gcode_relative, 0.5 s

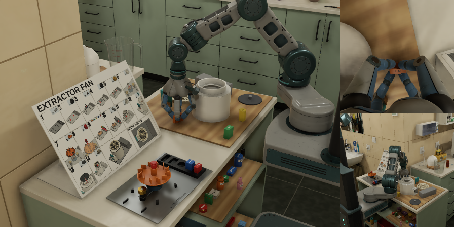R 526 78 37, 0 0 -100, 90 43 0, 18, tips 0 -19 156, 17 0 155, 0 18 155, -22 0 156. Base. Camera -175 1287 797, 46 -75 -47, -86 -51 -1

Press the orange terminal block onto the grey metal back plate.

G91 G1 X0.1 Y0.0 Z11.1 A0.0 B0.0 C0.0 S2.9
